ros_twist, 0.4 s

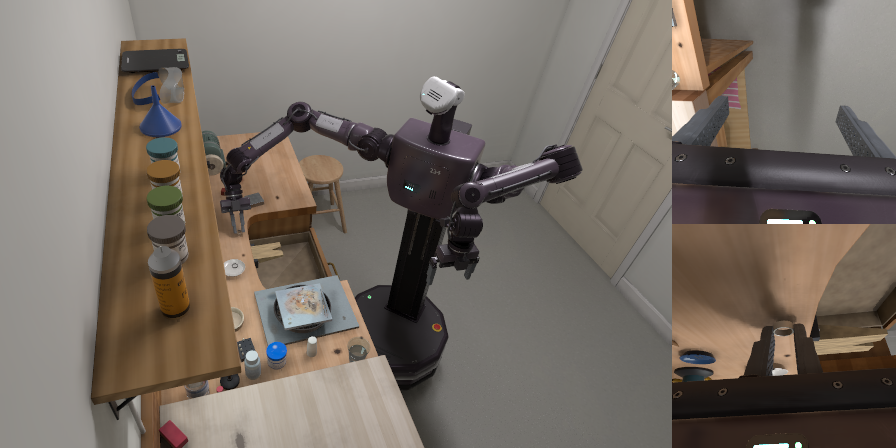R 424 -592 22, 41 42 -81, -70 71 1, 19. L 459 212 257, 0 0 -100, -67 74 0, 110. Camera 1480 306 1277, -68 -32 -66, -47 88 7

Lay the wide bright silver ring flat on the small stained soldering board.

right_twist: {linear: {x: -0.004, y: 0.002, z: 0.079}, angular: {x: 0.00, y: 0.00, z: 0.00}}
right_gripper: {position: 0.000}
left_twist: {linear: {x: 0.000, y: 0.000, z: 0.000}, angular: {x: 0.00, y: 0.00, z: 0.00}}
left_gripper: {position: 0.110}
